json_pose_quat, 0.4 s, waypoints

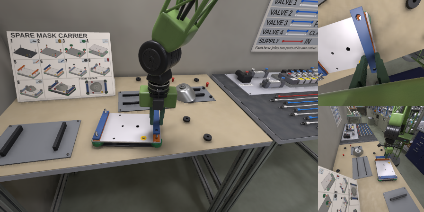R 760 102 65, 0 0 -100, -75 -66 0, 21. Base. Camera 500 435 446, 49 -65 -58, -77 -64 6
{"arm": {"position": [0.760, 0.102, 0.065], "rotation": [0.002, 0.910, -0.415, 0.000], "gripper": 0.021}, "base": [0.000, 0.000, 0.000]}

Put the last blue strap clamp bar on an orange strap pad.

{"arm": {"position": [0.758, 0.100, 0.047], "gripper": 0.000}}
